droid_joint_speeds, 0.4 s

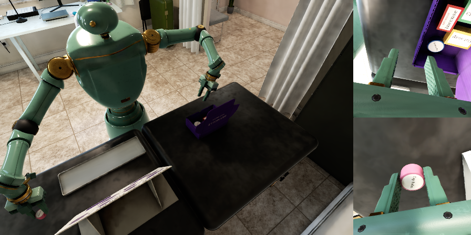R joints 48 52 -14 71 85 -107 36, 568 -551 757, 21 -5 -98, 16 99 -1, 34. L joints 74 86 -69 110 131 -87 -46, 432 385 819, 0 -37 -93, 100 -1 0, 40. Torso joints 198. Base. Camera 1069 -194 1578, -57 35 -74, 54 84 -2

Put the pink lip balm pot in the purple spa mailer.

[-0.12, -0.10, -0.28, 0.83, 0.11, -0.27, 0.91, 0.78, 0.00, 0.00, 0.00, 0.00, 0.00, 0.00, 0.00, 0.63, 0.000, 0.000, 0.000, 0.000]
